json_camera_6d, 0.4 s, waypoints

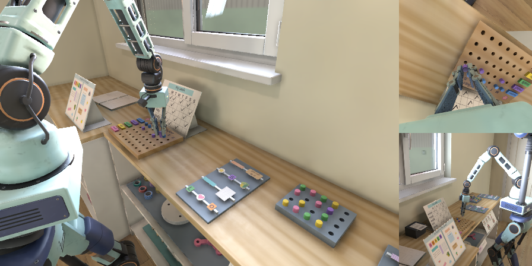R -164 -12 946, 3 82 57, -99 -3 10, 15. Base. Camera 1281, -2 -88 -48
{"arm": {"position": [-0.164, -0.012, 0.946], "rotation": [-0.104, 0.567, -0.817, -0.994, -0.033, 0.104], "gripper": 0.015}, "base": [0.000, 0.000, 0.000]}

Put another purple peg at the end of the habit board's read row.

{"arm": {"position": [-0.165, -0.005, 0.953], "rotation": [-0.079, 0.574, -0.815, -0.997, -0.024, 0.079], "gripper": 0.008}, "base": [0.000, 0.000, 0.000]}
